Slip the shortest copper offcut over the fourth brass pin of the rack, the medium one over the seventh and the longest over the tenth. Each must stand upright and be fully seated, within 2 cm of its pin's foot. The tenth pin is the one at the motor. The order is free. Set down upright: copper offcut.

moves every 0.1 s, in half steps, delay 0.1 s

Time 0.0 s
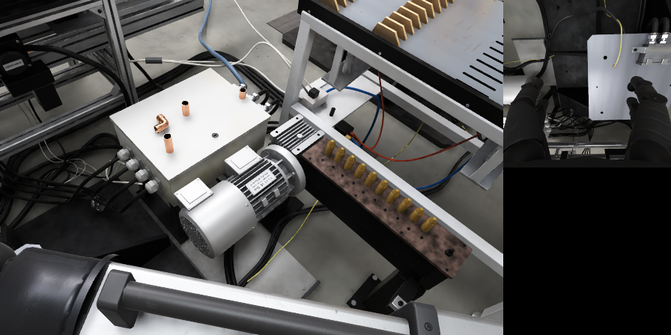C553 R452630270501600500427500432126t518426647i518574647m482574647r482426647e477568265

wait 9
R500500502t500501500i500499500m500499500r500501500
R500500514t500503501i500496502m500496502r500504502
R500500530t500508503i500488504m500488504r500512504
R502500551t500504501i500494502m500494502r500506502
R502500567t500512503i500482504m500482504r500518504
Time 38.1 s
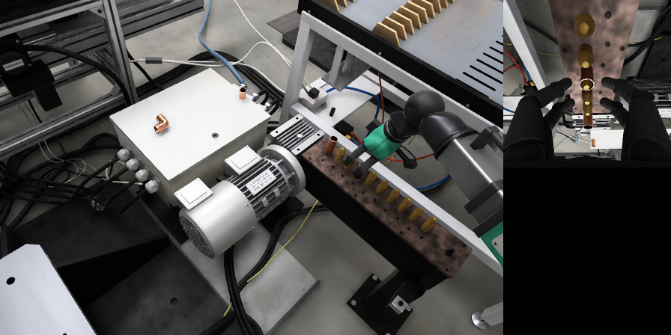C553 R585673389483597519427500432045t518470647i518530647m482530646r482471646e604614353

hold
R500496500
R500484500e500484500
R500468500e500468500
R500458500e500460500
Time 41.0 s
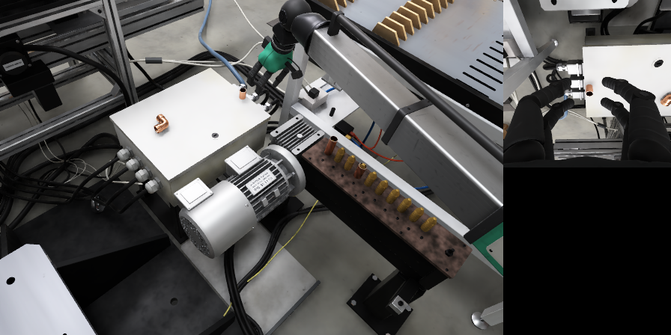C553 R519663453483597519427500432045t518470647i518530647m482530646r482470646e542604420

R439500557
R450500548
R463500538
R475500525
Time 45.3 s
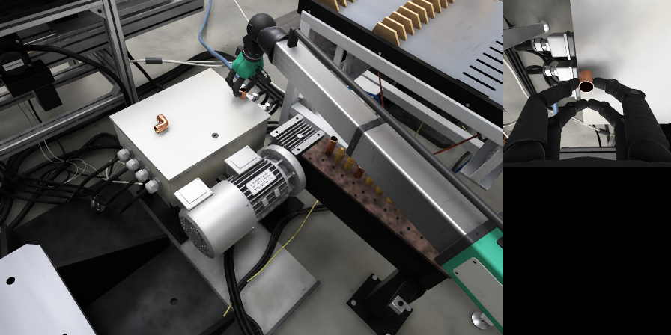C553 R505682466483597519427500432017t518483646i518516646m482507643r482493643e529621432

R500448500t500501500i500498500m500505502r500495502e504458497
R500444500i500499500m500504502r500496502e505456495
R500444500t500502500i500497500m500502501r500498501e505458495
R500446500i500497499e502458498
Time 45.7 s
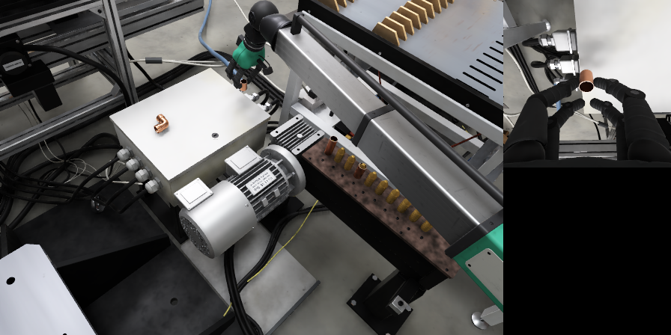C553 R505672466482596520427500432019t518482646i518517646m482513646r482488646e530611432

R500446500e502458498
R500448500e502458498
R500454500i500498499m500501500r500499500e498458502
R500470500i500499500e498468504
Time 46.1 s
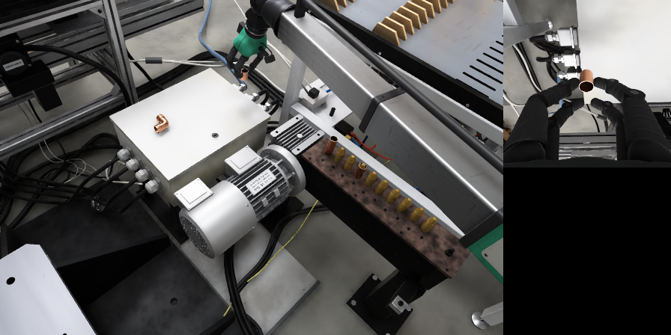C553 R505662466482596519427500432019t518482647i518517646m482513646r482487646e529601432

Rt500501500
hold
Rm500501501r500499501
hold
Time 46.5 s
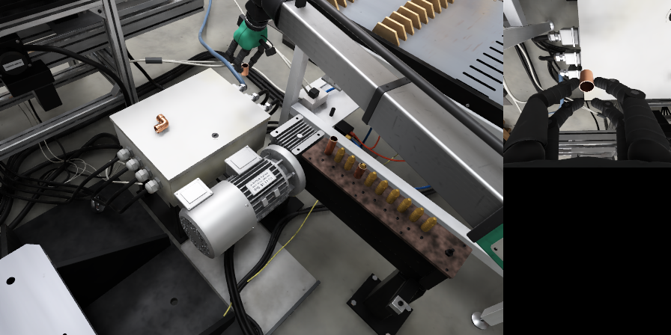C553 R505659466483597519427500432019t518482647i518517647m482514646r482486646e529600433

hold
R509500491
R521500478
R534500466
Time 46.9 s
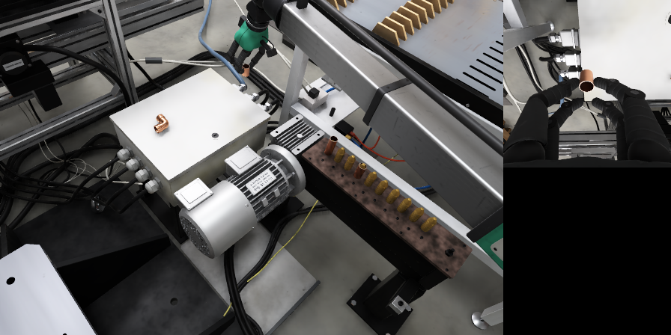C553 R508659464483597519427500432019t518482647i518517647m482515647r482485647e531600430

R543500459
R555500446
R564500437
R566500433
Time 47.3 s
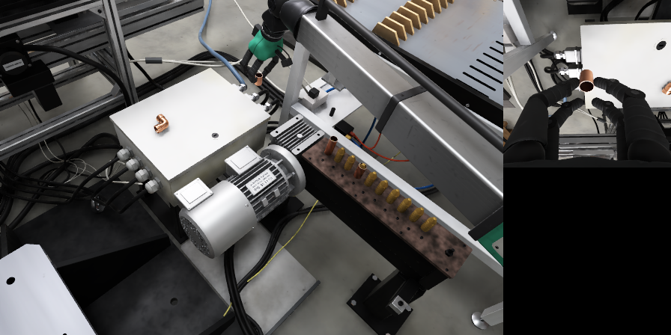C553 R519659452483597519427500432019t518482647i518517647m482515647r482485647e543600418

R564500433
R564500433
R566500433
R568500436
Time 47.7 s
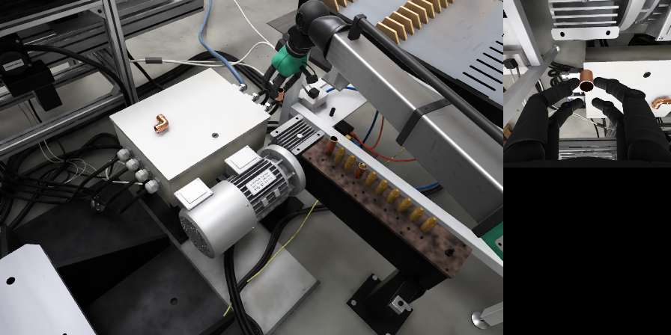C553 R534659437483597519427500432019t518482647i518517647m482515647r482485647e557600403

R566500435i500499500
R566500433
R566500433
R566500433
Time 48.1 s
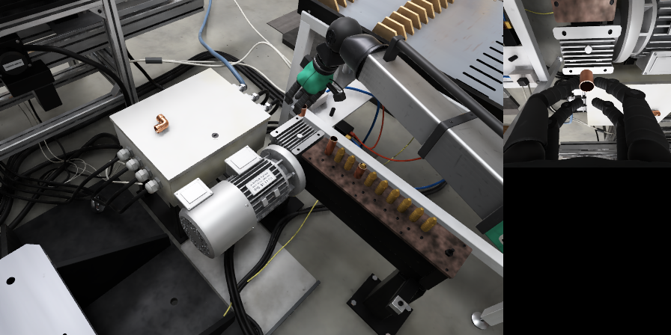C553 R549659423483597519427500432020t518482647i518518647m482515647r482485647e571600388

R564500433
R564500433
R566500435
R568500436
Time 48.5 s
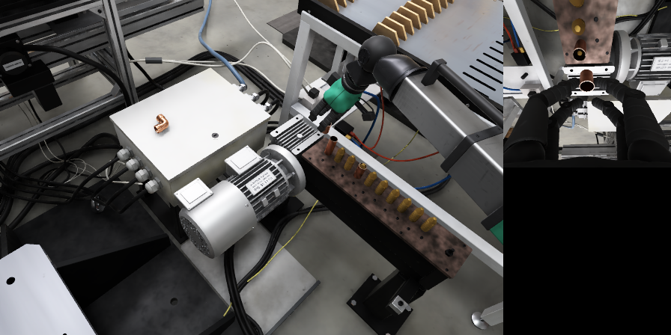C553 R564659408483597519427500432020t518482647i518518647m482515647r482485647e585600373

R566500435
R566500435
R566500433
R566500433
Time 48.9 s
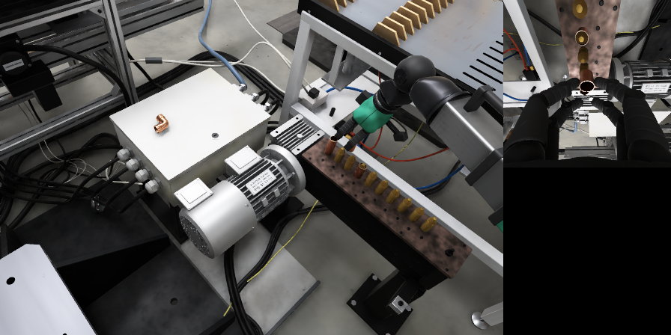C553 R579659393483597519427500432020t518482647i518518647m482515647r482485647e599600358

R566500433
R566500433
R564500433
R555500442
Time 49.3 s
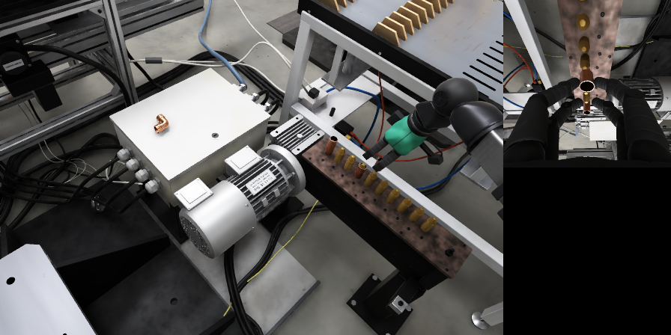C553 R594659378483597519427500432020t518482647i518518647m482515647r482485647e612600342

R544500453
R534500466
R525500475
R512500487
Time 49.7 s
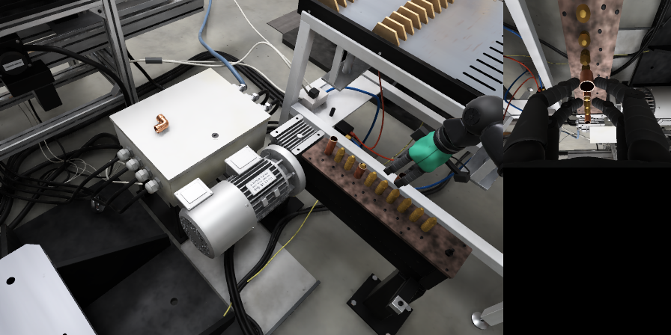C553 R602659370483597519427500432020t518482647i518518647m482515647r482485647e619600334

hold
hold
R504500502
R506500503
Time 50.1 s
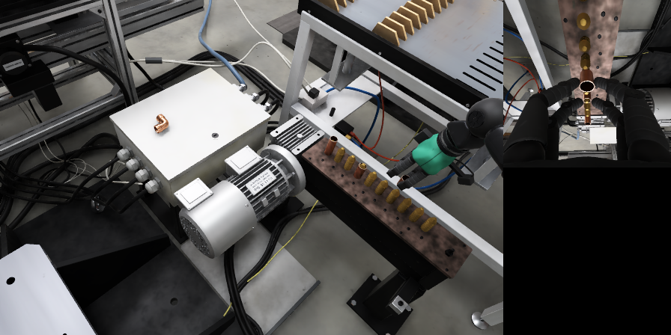C553 R603659370483597519427500432020t518482647i518518647m482515647r482485647e620600333

hold
hold
R500502500
R500510500e500510500
R500526500e500526500
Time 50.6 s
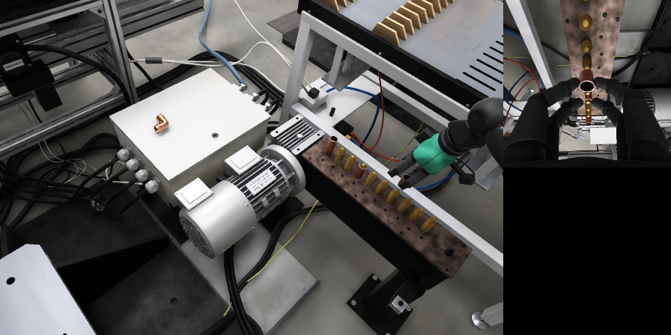C553 R603660370483597519427500432020t518482647i518518647m482515647r482485647e620601334

R500542500e500538500
R500552500e498544502
R500554500e498544504
R500550500e500542500
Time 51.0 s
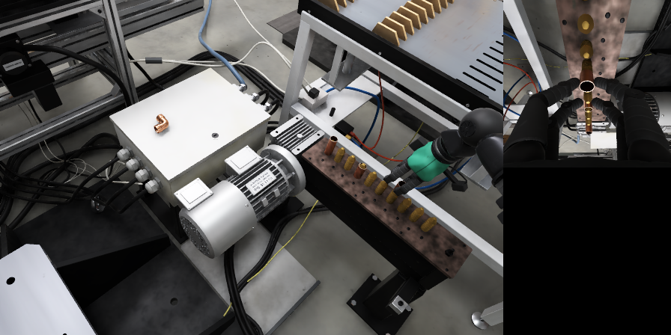C553 R603668370484597518427500432020t518482647i518518647m482515647r482485647e620610334

R500540500e502542496
R500522500
hold
hold
